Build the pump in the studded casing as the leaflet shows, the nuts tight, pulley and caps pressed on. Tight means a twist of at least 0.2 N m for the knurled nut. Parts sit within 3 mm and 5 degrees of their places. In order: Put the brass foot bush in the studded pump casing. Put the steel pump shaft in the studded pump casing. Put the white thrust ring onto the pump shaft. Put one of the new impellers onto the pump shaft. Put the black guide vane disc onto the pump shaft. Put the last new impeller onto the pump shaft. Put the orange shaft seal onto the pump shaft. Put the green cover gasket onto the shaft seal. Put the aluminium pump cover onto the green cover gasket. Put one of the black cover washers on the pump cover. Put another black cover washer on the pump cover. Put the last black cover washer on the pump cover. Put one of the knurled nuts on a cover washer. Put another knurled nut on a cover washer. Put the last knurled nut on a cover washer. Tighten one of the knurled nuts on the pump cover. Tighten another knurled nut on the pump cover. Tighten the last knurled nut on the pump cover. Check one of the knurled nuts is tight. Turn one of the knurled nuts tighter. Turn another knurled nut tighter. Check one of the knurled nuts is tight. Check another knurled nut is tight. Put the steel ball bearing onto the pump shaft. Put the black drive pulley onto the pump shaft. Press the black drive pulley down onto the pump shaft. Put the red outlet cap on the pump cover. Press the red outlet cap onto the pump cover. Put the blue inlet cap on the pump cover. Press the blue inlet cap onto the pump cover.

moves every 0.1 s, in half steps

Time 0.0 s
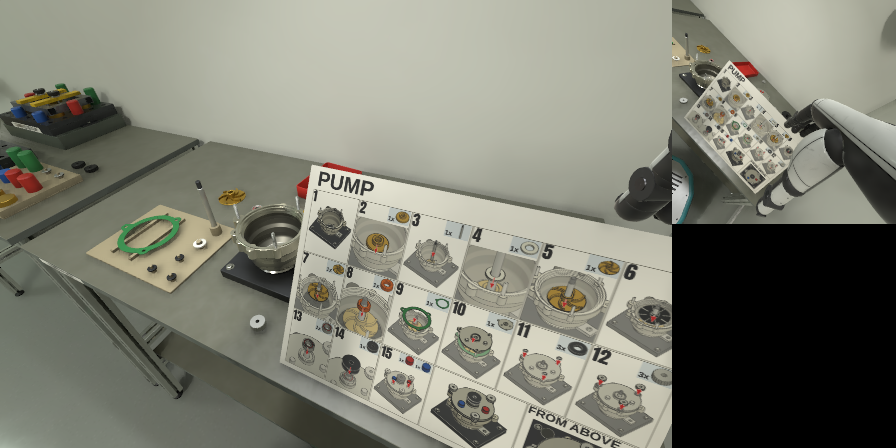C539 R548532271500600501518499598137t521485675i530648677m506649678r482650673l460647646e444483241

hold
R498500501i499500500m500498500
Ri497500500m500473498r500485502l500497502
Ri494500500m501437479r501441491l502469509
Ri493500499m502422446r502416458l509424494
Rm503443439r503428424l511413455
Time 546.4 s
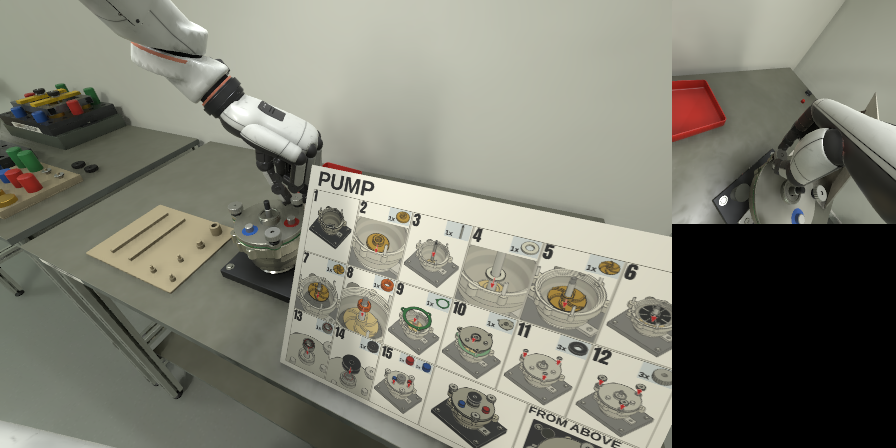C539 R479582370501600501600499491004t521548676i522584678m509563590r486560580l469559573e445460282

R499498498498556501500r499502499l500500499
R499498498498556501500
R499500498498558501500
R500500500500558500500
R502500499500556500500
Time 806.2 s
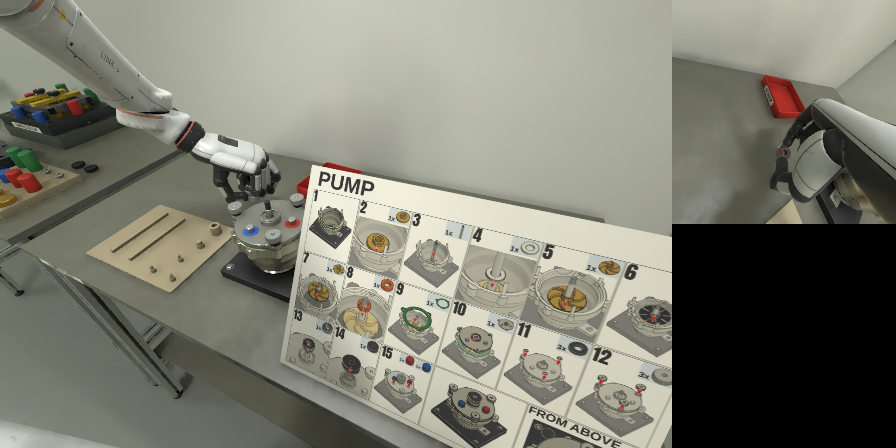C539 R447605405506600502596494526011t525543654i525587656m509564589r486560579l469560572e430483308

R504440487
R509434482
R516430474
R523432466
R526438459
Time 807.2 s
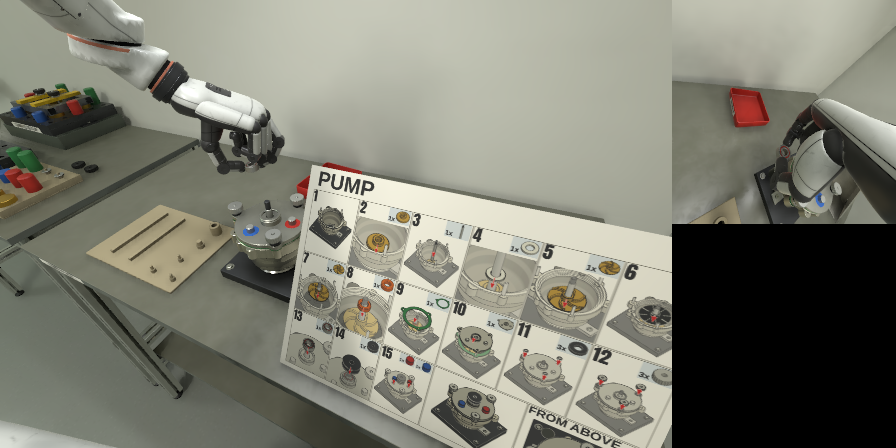C539 R457576385506600502596494526011t525543654i525587656m509564589r486560579l469560572e438461283

R531476433
R531482428
R529490429
R528498432
R525506440
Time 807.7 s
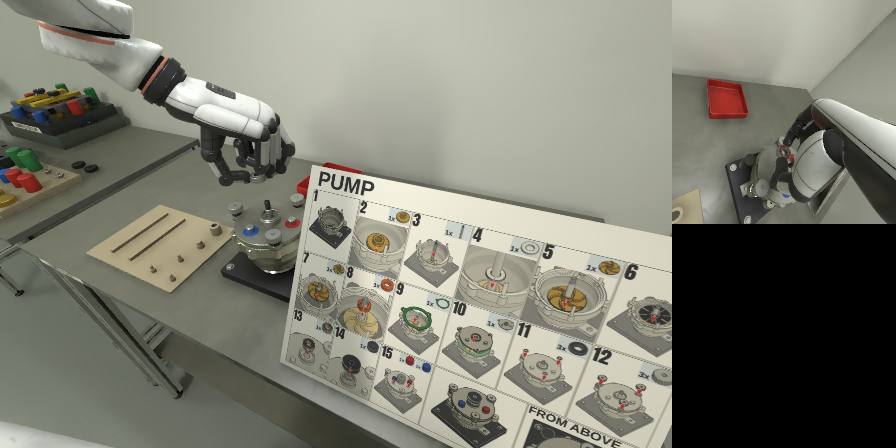C539 R464573367506600502596494526011t525543654i525587656m509564589r486560579l469560572e442454266

R522512451
R516514465
R510512477
R506506490
R503502496
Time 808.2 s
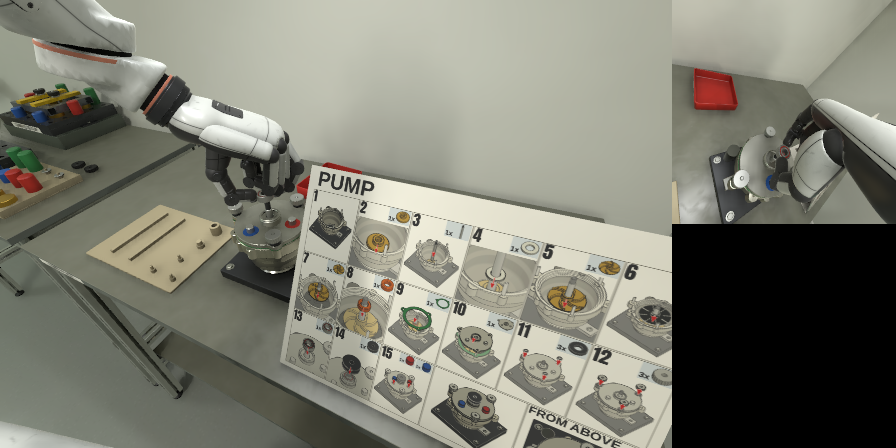C539 R468576358506600502596494526011t525543654i525587656m509564589r486560579l469560572e443452261

hold
hold
hold
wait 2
R500498500t501509496i501493498r499501500
hold
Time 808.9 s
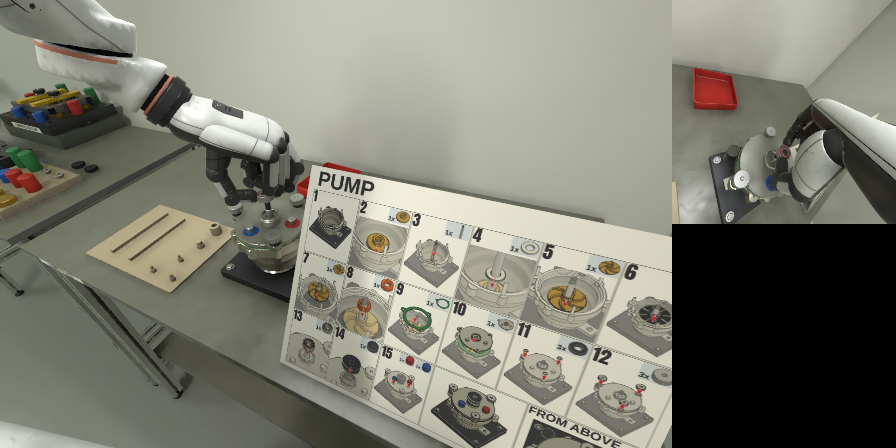C539 R468576358506600502596494526011t525544654i525588656m509564589r486560579l469560572e443453262

R502500499
hold
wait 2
R499500498
R500504500
R502508499
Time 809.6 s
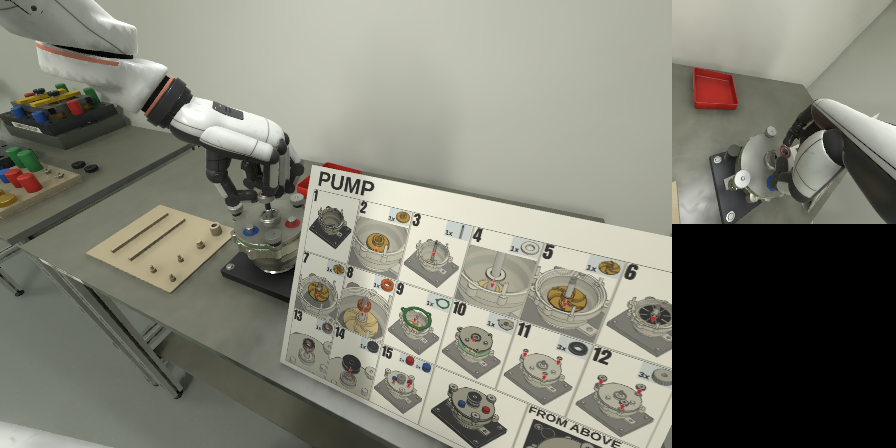C539 R468577359506600502596494526011t525544653i525588657m509564589r485561580l469560572e443453262

R502510499
R502510499
R502508499
R502506499
R502504499t500508498i501491497
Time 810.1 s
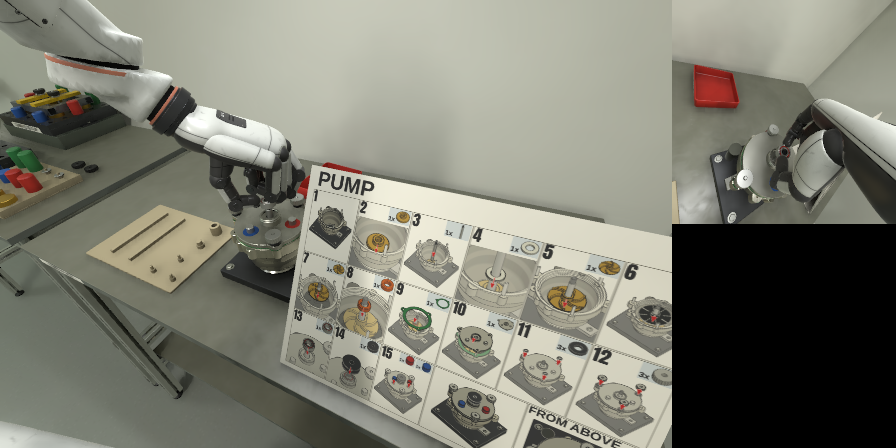C539 R468580359506600501596494526009t525545653i525587657m509564589r485561579l469560572e442453264

R502502499
Rt500506499i501494498
R501500497t501504499i501497499
hold
Rm500500501
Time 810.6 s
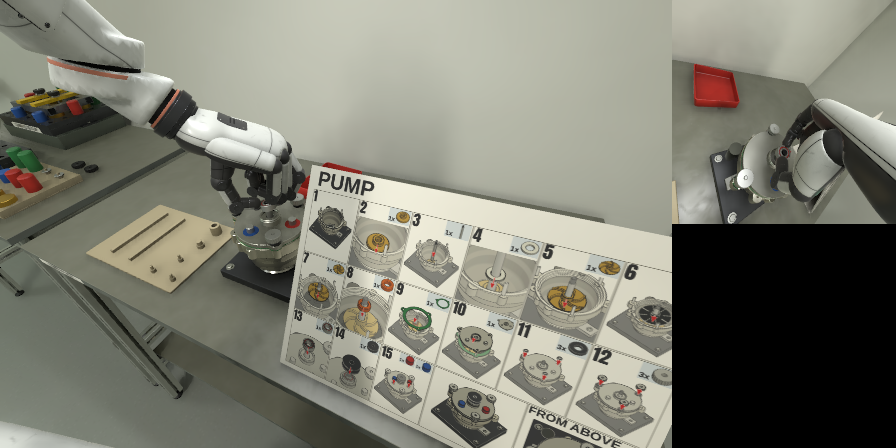C539 R468580359506600501596494526009t524545654i525586657m509564589r485561579l469560572e442453265

Rl500499501
hold
R502500499
R502504499
R499506498
R499506498
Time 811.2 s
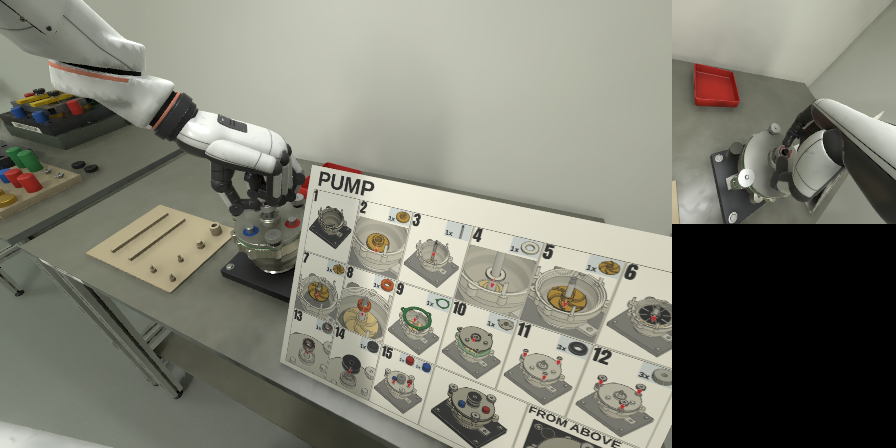C539 R468581359506600502596494526009t524545654i525586657m509564590r485561580l469559573e442453265

R501506497t501504498
R502508499t501505498i500496498l500501500
R502506499t501506498i500495498m500500499l500501499
R502506499
R501504497
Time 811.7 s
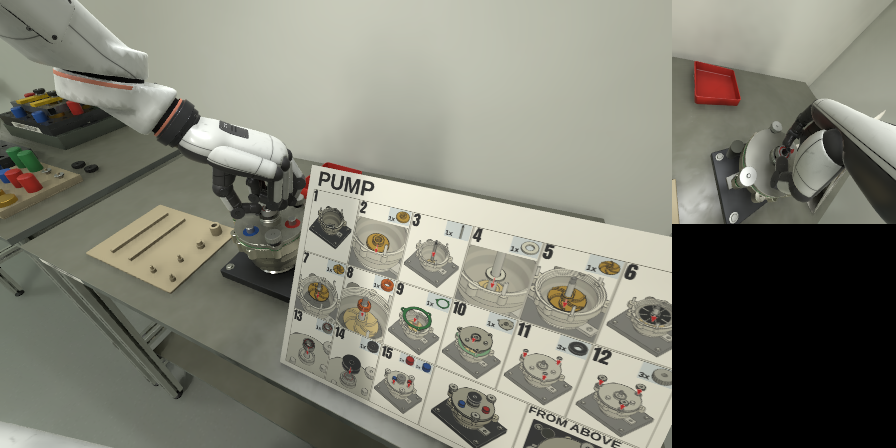C539 R468583359506600502596494526009t524545654i525586657m509564589r485561579l469560572e442454267

R502504499i501494498
R502504499
hold
Rt501507497
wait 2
R501500497
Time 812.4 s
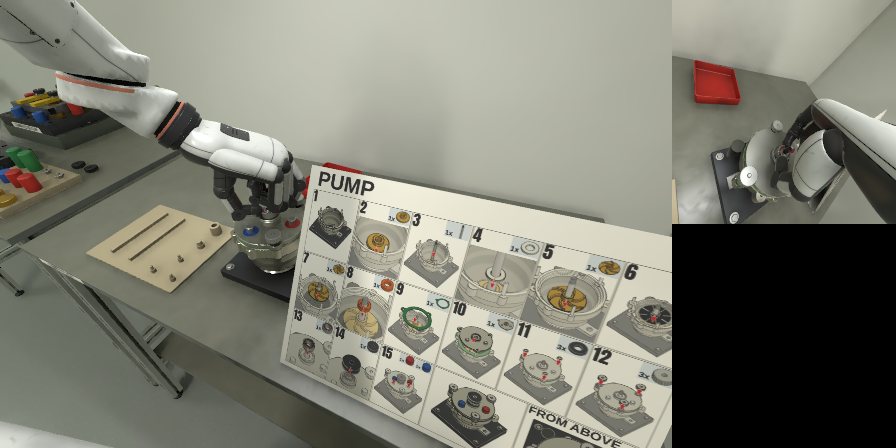C539 R468584359506600502596494526009t524545654i525586657m509564589r485561579l469560572e442454267

Rt501505498i501495498
R499500498t500502499i500498499
Rt500499500i500501500
Rt500498500i500502500
Rt500497500i500504500m500500501r500500501l500500501
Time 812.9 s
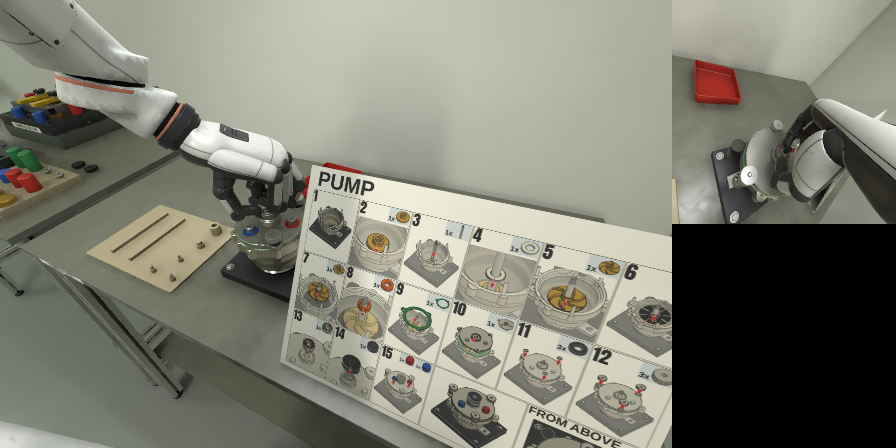C539 R468584359506600502596494526010t524544654i525587657m509564589r485561579l469560572e442454267

Rt500494501i499507500m500499506r500498505l501498504
Ri499506499m500499508r501497509l501496507
Rt500497500m500500508r501496509l501496508
Rm500500508r500499508l500499507
Rm500499507r500499505l500500505
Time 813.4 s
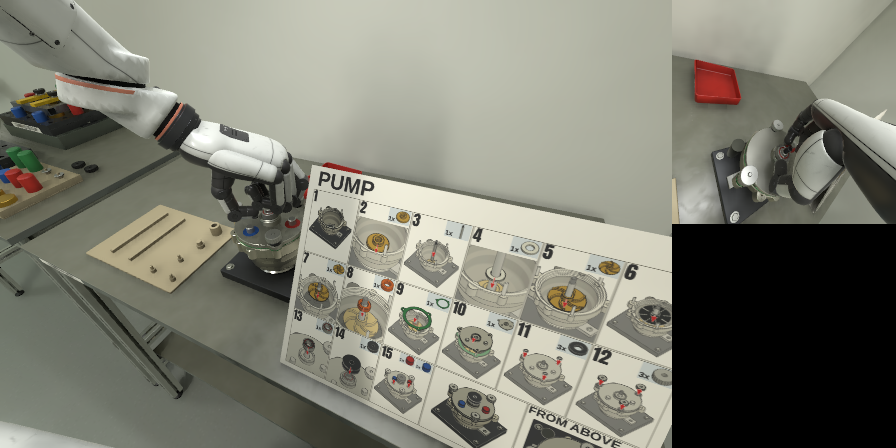C539 R468584359506600502596494526019t524539654i524594656m509563599r486557590l470555581e442454267

Rm500499506r500500504l500500503
hold
Rm500500502l500500501
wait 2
R501494497
R501490497
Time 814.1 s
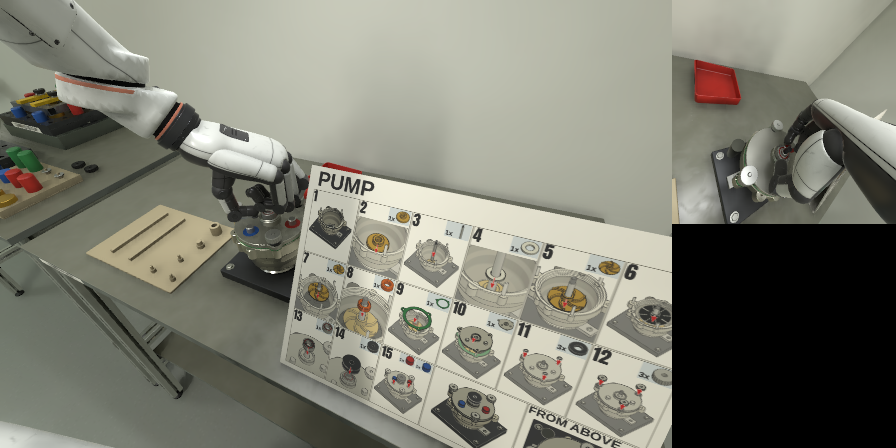C539 R468584359506600502596494526018t524539654i524594656m509562605r486557594l470556584e442454267

R501488497
R504486498t500503501i500497500
R504490498t500505501i501495500
hold
Rt500499500i500499500
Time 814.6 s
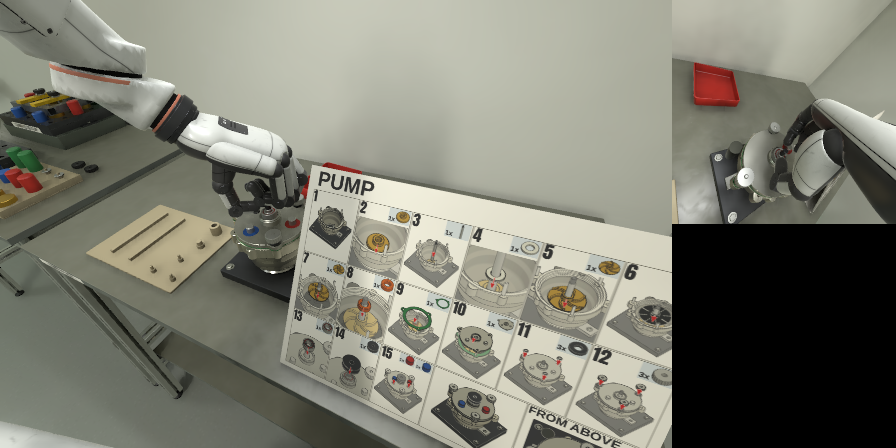C539 R468582358506600502596494526012t524543655i525590657m509562605r486557594l470556584e442454265

Rt500501499i500498499m500500498r500500498l500500499
Rt500499500i500498500m500500501r500500501l500499500
Rt500504500i500495500r500500501
Rt500504500r500500501l500500501
Rt500505500i501495500
hold
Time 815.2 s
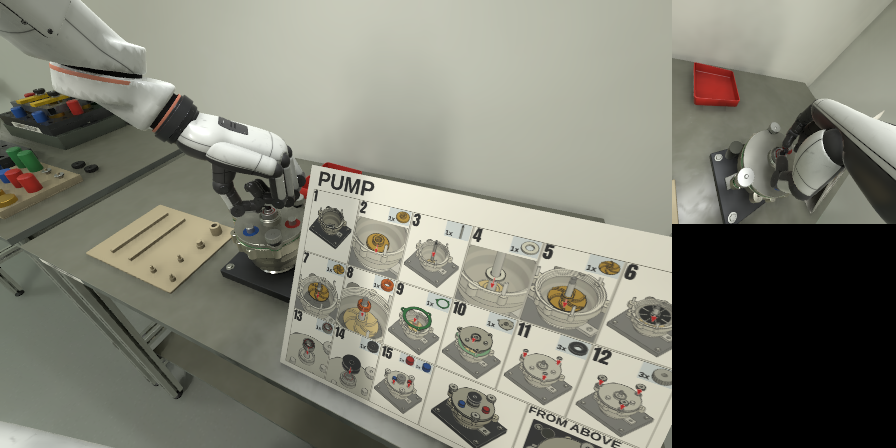C539 R468582358506600502596494526006t524546655i525586657m509562606r486557594l470555585e442454265

Rt500503500i500498500
Rt500499500
Rt500501499i500497499m500500498r500500498l501500498
Rt500499500i500499500m499500500r500500499l501500500
Rt500502499i500498499m500500499l500500499
Rt500502500i500501500m500500501r500500501l500500501
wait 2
R501502497
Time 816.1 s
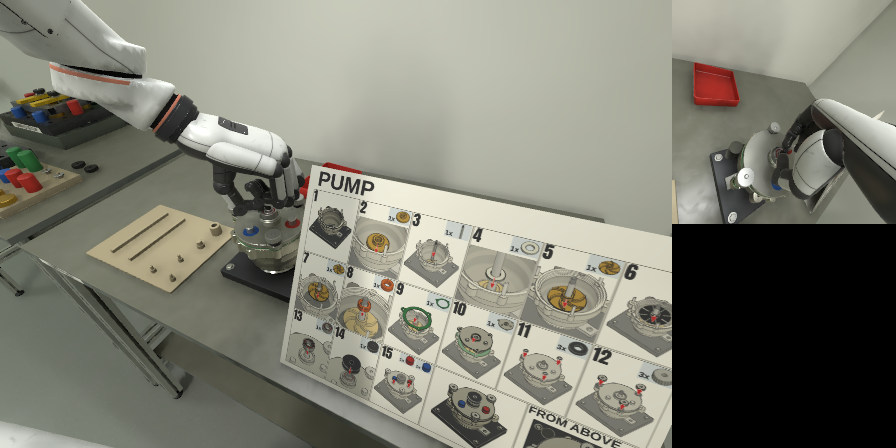C539 R468582358506600502596494526001t525550654i526583656m509561605r486557594l470556585e442454265

R501504497
R502506499
R502504499
R502504499
Rt500500501
Ri500500501
hold
Ri499501501
hold
R501506497
R501510497
R501512497
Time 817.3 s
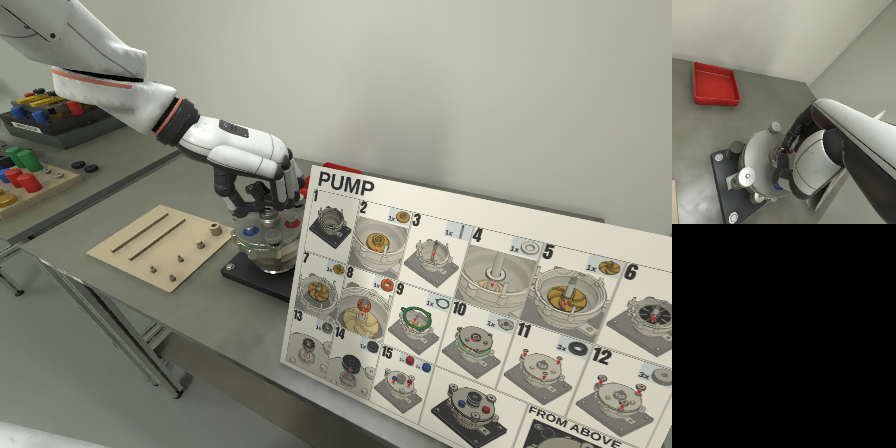C539 R468583359506600502596494526001t524550654i525583656m509562605r486557594l470556585e442454266

R501512497500500500500
Rt501499502
hold
hold
R501504497t501498502i499501502
R499496498t501495502i499505502
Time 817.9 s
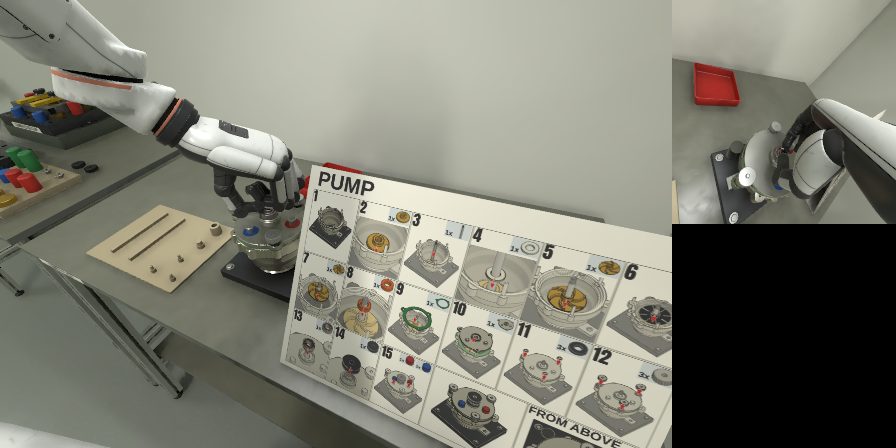C539 R468583358506600502596494526001t524550654i525584656m509562605r486557594l470556585e442454266

R499492498t501493502i499506501
R502488499t500495501i499503500
R502482499t500494499i500505499
R502480499t499500499i500500499
R501478497t499495499i499505499
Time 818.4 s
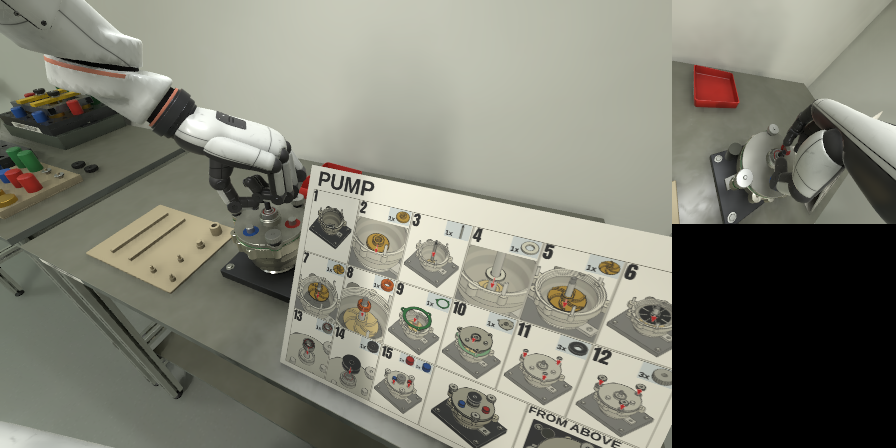C539 R468579359506600502596494526013t525542655i525591657m509562606r486557594l470556585e442453264

R501478497t499491501i499508500
R501482497
R502488499t499495500i499505500
Rt500499499
hold
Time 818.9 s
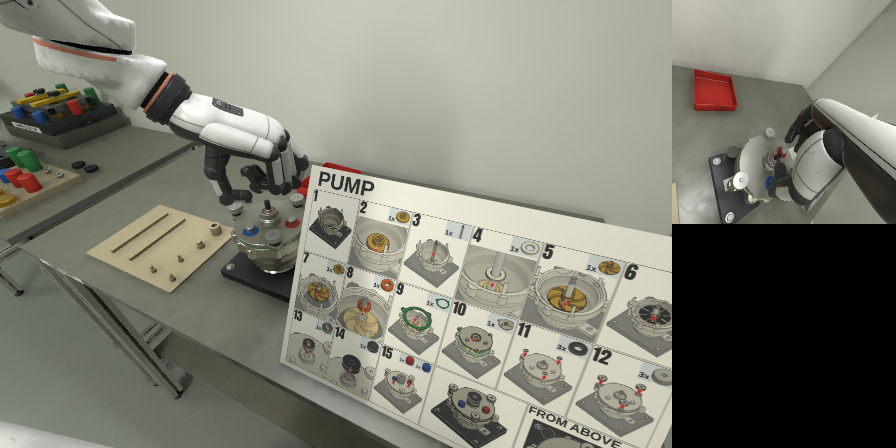C539 R468575358506600502596494526025t524534655i523599657m509562606r486557594l470556585e443452261

hold
hold
R504490512500504500500
R509480527500510500500
R516472544500518500500
R523472553500522500500
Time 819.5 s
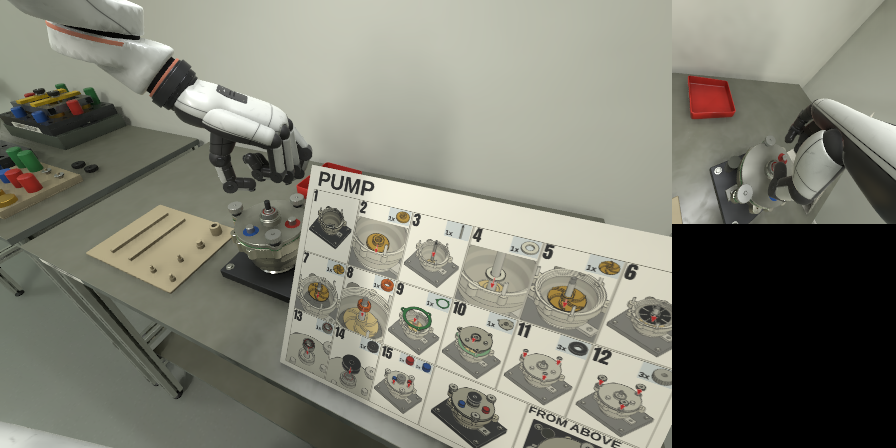C539 R470572364506600502598494518025t524534655i523599657m509562606r486557594l470556585e443454266

R536480558500524500500
R553492558500524500500i500501500
R572498553500524500500
R591498546502526499500
R600496532502524499500
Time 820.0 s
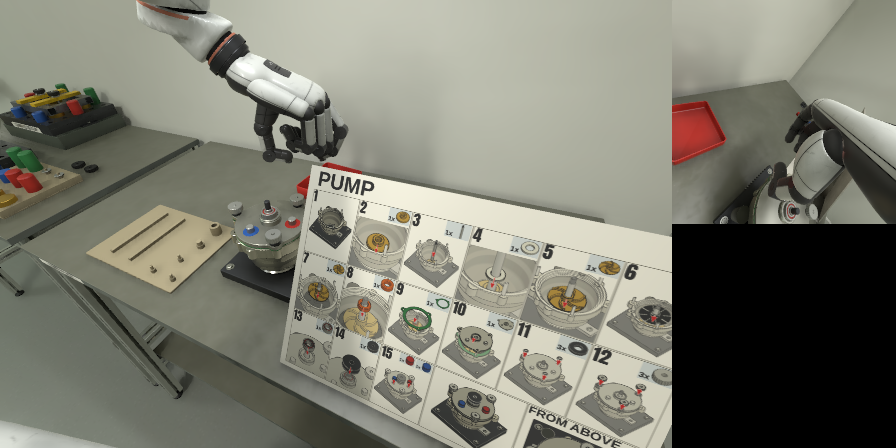C539 R486569379506600499600494494025t524534655i523599657m509562606r486557594l470556585e446461284

R602496519502524499500t500499500
R598496503501522497500
R594498490503520496500
R589504481503518496500
R588510475501516497500
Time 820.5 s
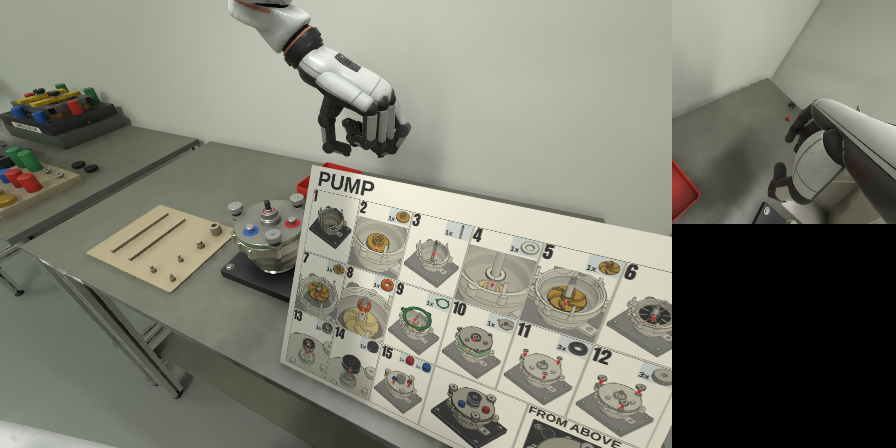C539 R513569380506600499596494474026t524533655i523600657m509562606r486557594l470556585e456467292

R591514471499516498500
R592516469501516497500
R591518467501516497500
R589520463502514499500
R587522464502514499500
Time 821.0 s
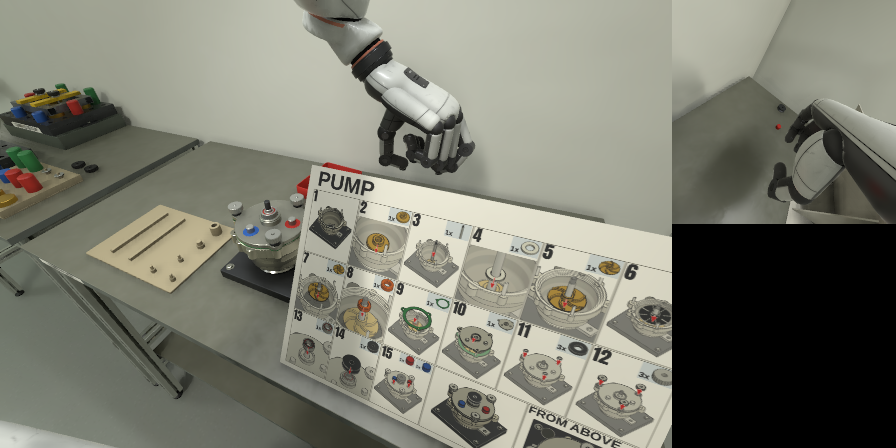C539 R538574372505600498591494460026t524533655i523600657m509562606r486557594l470556585e467471294

R586526462499516498500
R589528463499516498500
R589528463501514497500t500499500i500501500
R587526464501508497500
R584526466
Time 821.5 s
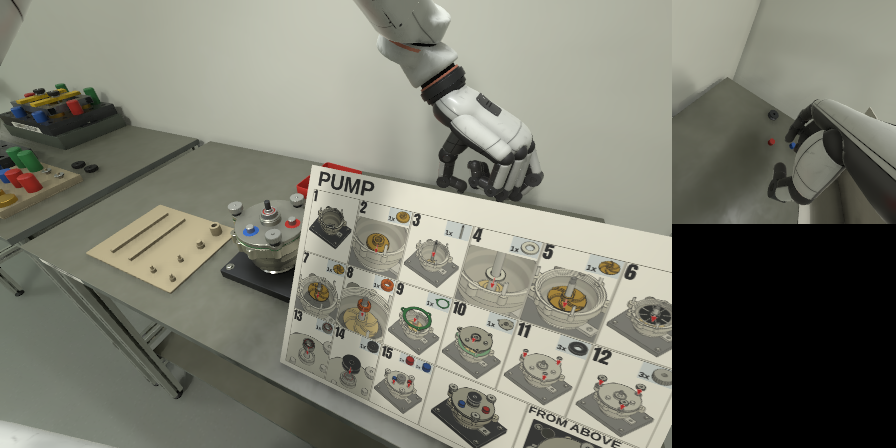C539 R563582362505600497586494448027t524533655i523600657m509562606r486557594l470556585e479478296

R582528467501498497500
R581530465501496497500
R581530465501494497500
R582532462501494497500
R578534464501494497500
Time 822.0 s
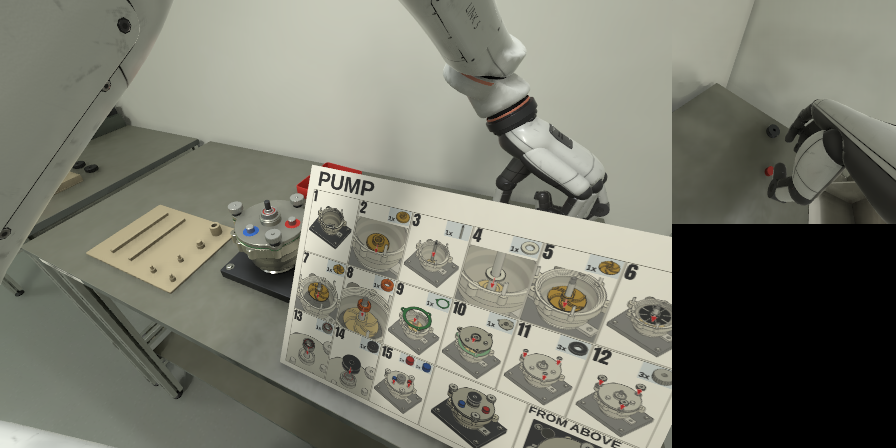C539 R586591352504600497587495451027t524533655i523600657m509562606r486557594l470556585e491485295

R577536465
R574536464501494497500
R573540463501492497500
R560542469503494496500
R546544476503494496500
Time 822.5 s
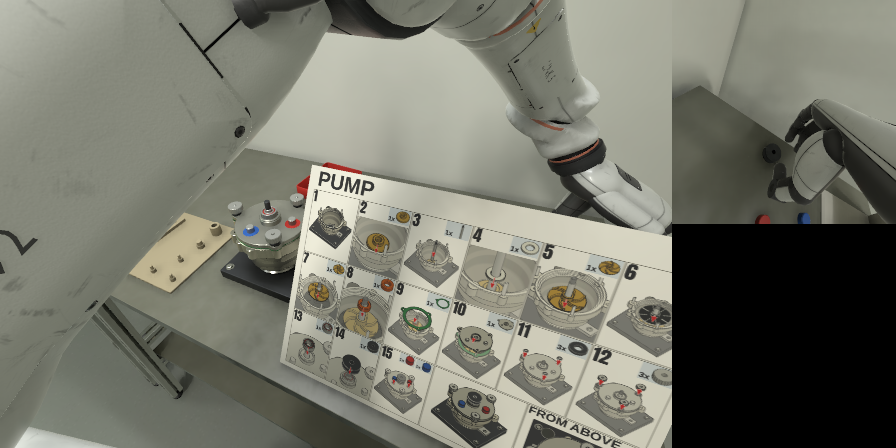C539 R606603343504600497590495456027t524533655i523600657m509562606r486557594l470556585e503495293

R527538486
R511530495
R503516501
hold
hold
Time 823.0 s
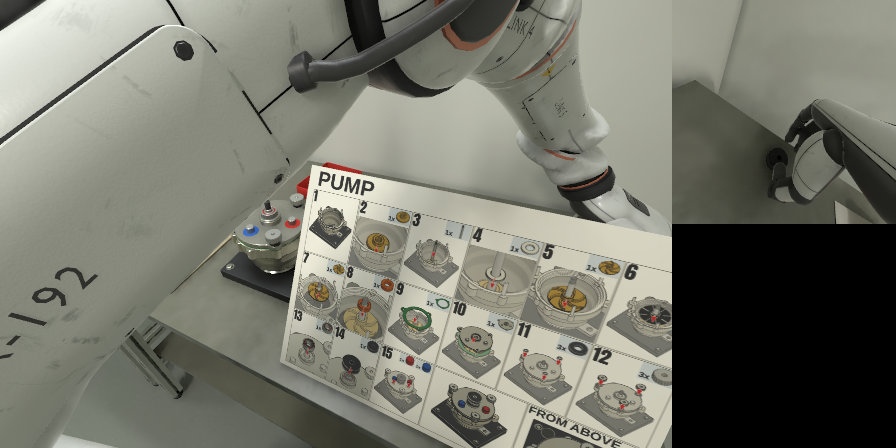C539 R611610341505600498590494458027t524533655i523600657m509562606r486557594l470556585e506500293

hold
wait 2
R497496499
R495496498
hold
R497496499
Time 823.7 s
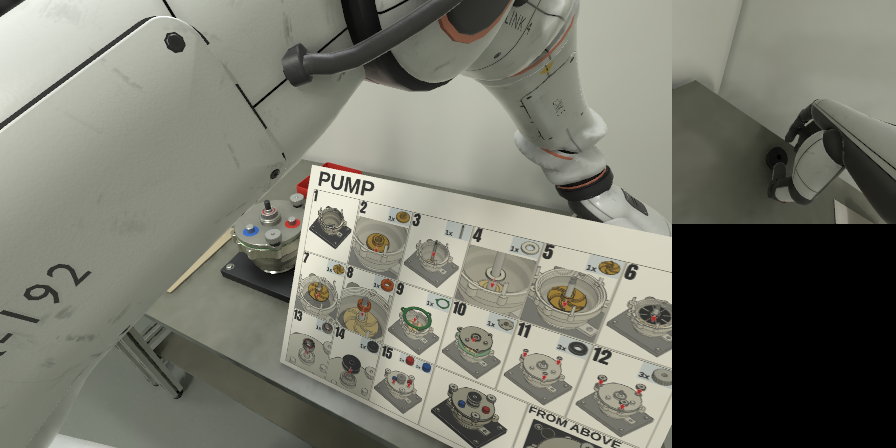C539 R610610341506600498590494458027t524533655i523600657m509562606r486557594l470556585e505499293

hold
hold
R494502496t499498501i499502501
R493506495
R494508496
R495510498
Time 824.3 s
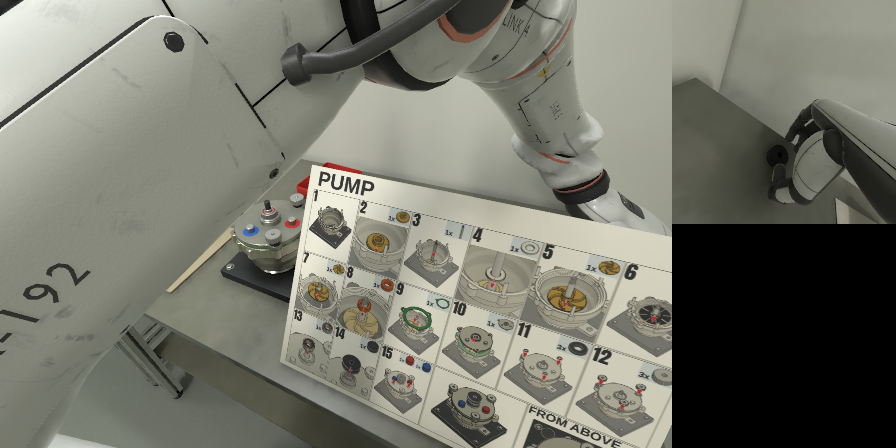C539 R610612341506600498590494458030t523531656i523602658m509562606r486557594l470556585e505499293

R496512497
R498512496
R498510496
R496510497
R496510497
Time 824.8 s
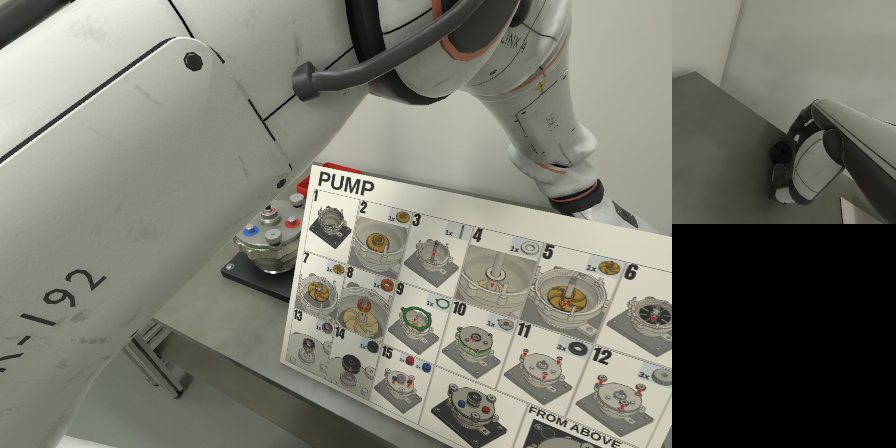C539 R609616341506600498590494458030t523531656i523602658m509562606r486557594l470556585e506501293

R497510499
R497506499
R497502499
Rt500500501
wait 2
R499500498t501500501
R500500500t501502499i500497498
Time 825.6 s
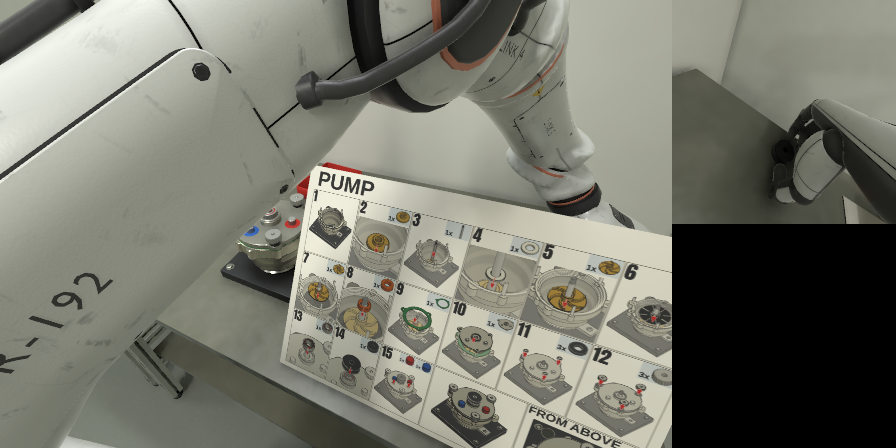C539 R609617341506600498590494458030t522531656i523602658m509562606r486557594l470556585e506502294

Rt502505499i501495499
Ri501495499
R499498498t501503500i501495500
Rt501505500i501495500
Ri500499500
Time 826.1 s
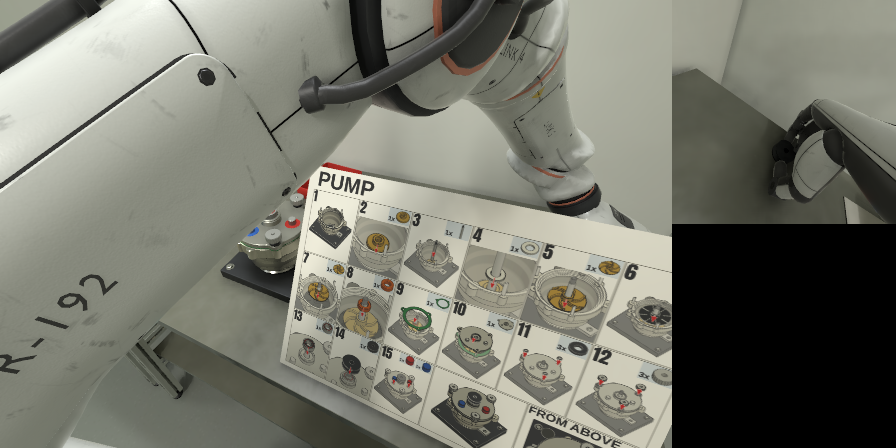C539 R609617341506600498590494458021t524536655i524596657m509562606r486557594l470556585e506503294

Rt500502499i500498499m500500499
Rt500504498i501495497m500500496r500501497l500500497
Rt500507497i501491496m500499495r500500496l501500496
Rm500500495r500500496
Rt500508498i501491498m500500495r500500496l501501496
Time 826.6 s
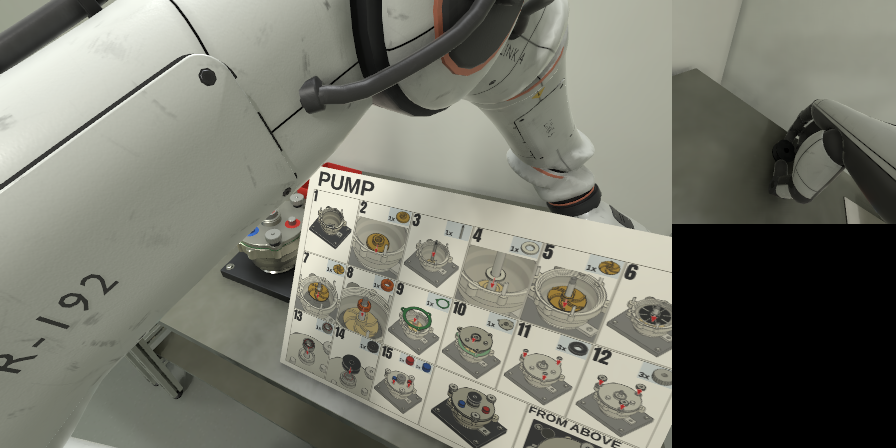C539 R610617341506600498590494458020t524537654i524595656m509561600r486557590l471556581e506503294

Rm500500495r500500496
Rm500500496r500501496l500501497
Rt501509498m500500496r500501496l500501497
Rm500500496r500501496l500501497
R497494499m500500496r500501496l500501497
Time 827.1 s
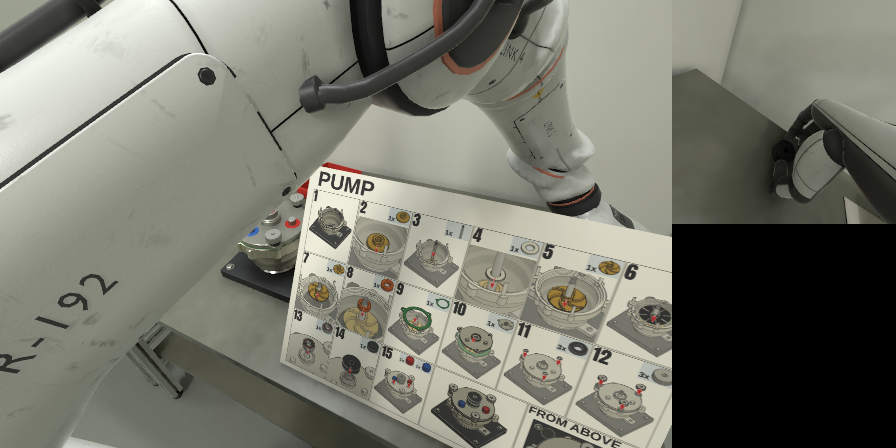C539 R609617341506600498590494458019t524538655i524595657m509561593r486558584l470558576e506503294

R497492499
R499488498m500501497r499501497l500501498
R498486496
R498482496m500502498r499502498l499501498
R496480497
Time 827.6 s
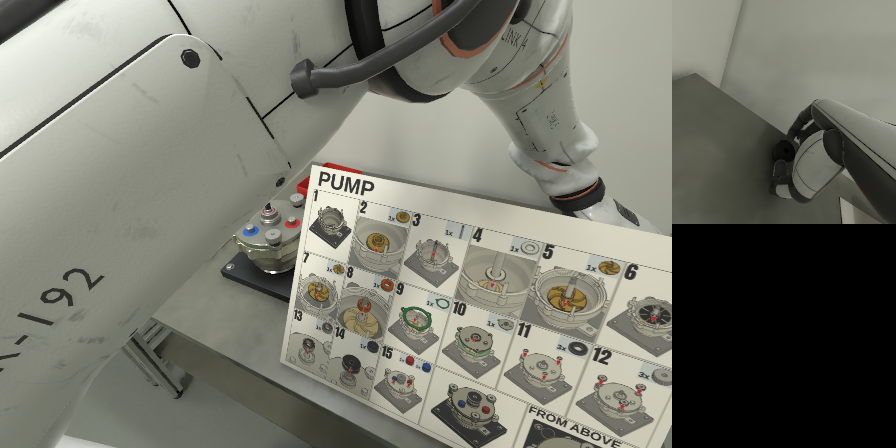C539 R610614341506600498590494458020t524538655i524595657m509563589r485560580l469559573e506501293

R497478499
R497478499
hold
R499494498
hold
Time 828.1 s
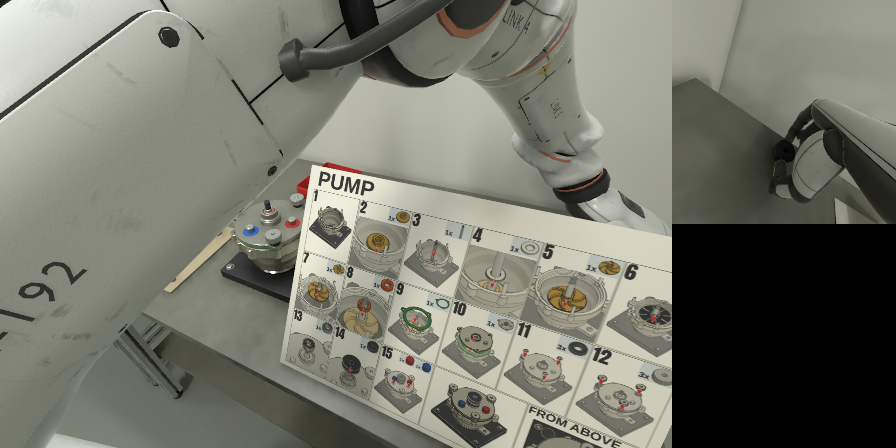C539 R610611341506600498590494458020t524538655i524595657m509564589r485560580l468559572e505499293

hold
R494482501
R490466503
R484450508t500508497i501492497r500501499
R477442512
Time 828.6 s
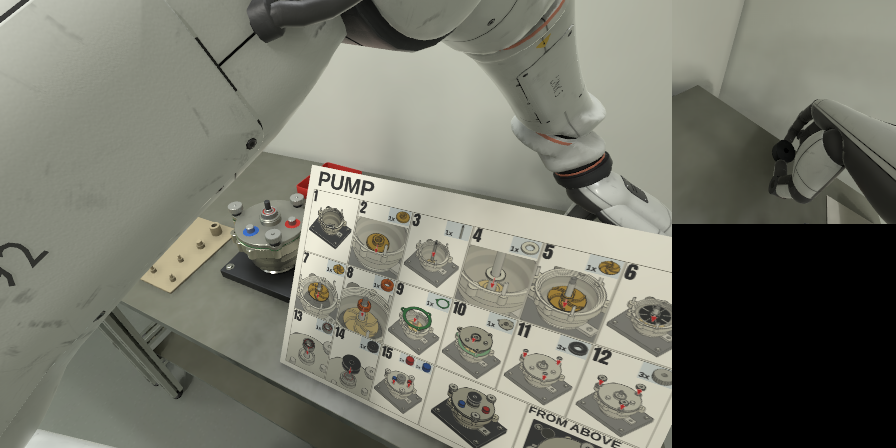C539 R607603342506600498590494458020t524538655i524595657m509564589r485561579l468559572e503495292

R462440517498502501500t500507497i501493497
R447448520498504501500
R435452527500504500500
R426456531500504500500
R418462533498504501500
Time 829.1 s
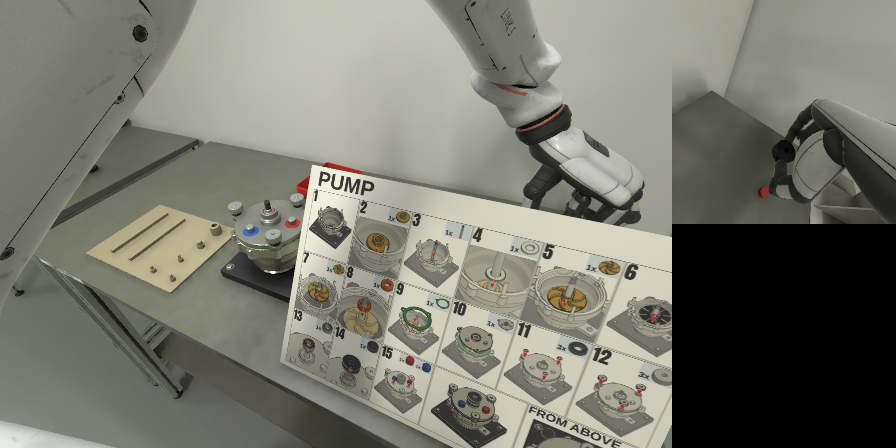C539 R591590350507600498589493455021t524537654i524595656m509564589r485561579l468559572e493485292

R415468535499506503500
R411470537
R406470537499504503500
R406472535498504501500
R409474533499504503500
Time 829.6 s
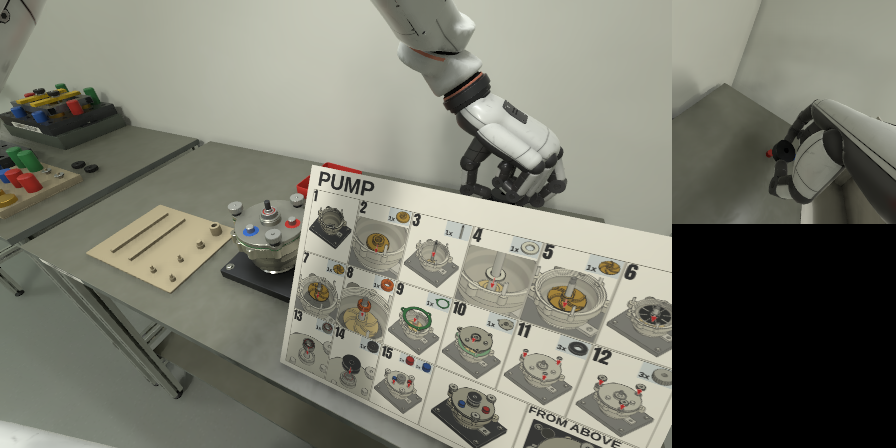C539 R567582360507600497587493451021t524537654i524595656m509564589r485561579l468559572e481478295

R413476531499498503500
R414476530499492503500
R415476532499490503500
R416476534501488502500
R415476535499486503500
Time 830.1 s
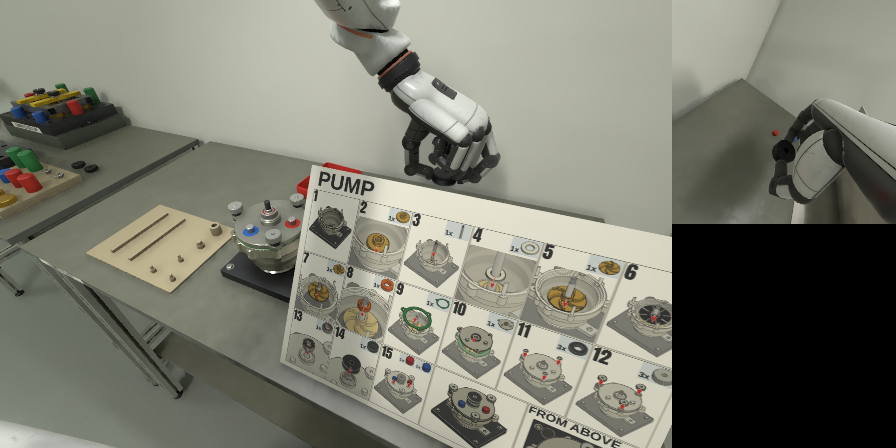C539 R543576370507600498591493458021t524537654i524595656m509564589r485561579l468559572e470472294

R415474535499486503500
R414476530501486502500
R414478529501486502500
R411480528500486500500
R412486525498486501500
